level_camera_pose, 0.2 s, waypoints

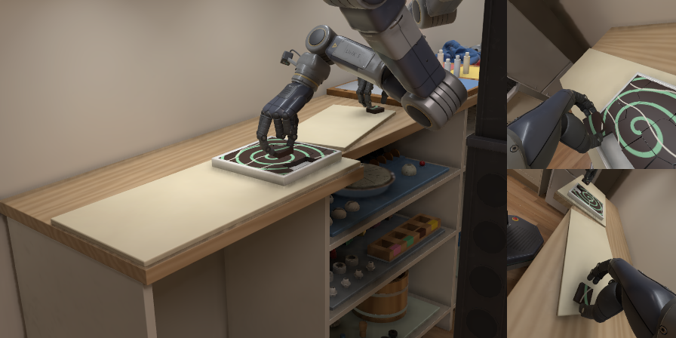R 335 487 1910, -2 100 0, -83 -1 -56, 48, tips 15 16 125, 23 78 126, 6 78 125, -10 40 66, -21 39 59. L 40 448 1394, -2 100 -1, 82 2 57, 39, tips 15 -19 124, 24 -72 125, 7 -74 125, -11 -42 56, -22 -41 51. Base. Camera 532, -1 34 94, 100 4 0
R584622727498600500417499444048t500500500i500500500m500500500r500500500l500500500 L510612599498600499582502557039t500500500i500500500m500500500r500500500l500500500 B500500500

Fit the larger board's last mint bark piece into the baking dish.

L517615602499600499581502558024t501492499i500504499m500504499l501501501
